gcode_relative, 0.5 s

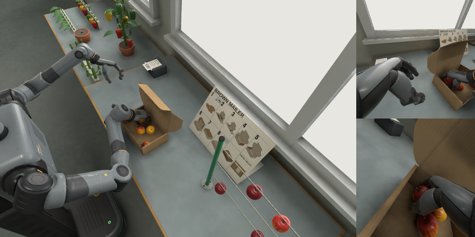R 575 109 824, 1 0 -100, 100 7 1, 27, tips 23 37 123, 27 84 127, 6 76 128, -12 33 94. L 550 339 1000, -5 -62 -79, -100 8 0, 49, tips 17 -14 123, 27 -79 125, 6 -80 125, -16 -80 121. Base. Camera 321 -650 1895, 34 50 -80, 84 -54 2

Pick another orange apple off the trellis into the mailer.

T1 G91 G1 X0.0 Y0.0 Z0.0 A0.0 B0.0 C0.0 S47.7
T1 M100 (thumb) -2.8 -18.5 2.4
T1 M100 (index) 1.3 7.3 -1.1
T1 M100 (middle) 0.0 2.5 -1.3
T2 G91 G1 X0.0 Y0.0 Z0.0 A0.0 B0.0 C0.0 S49.7
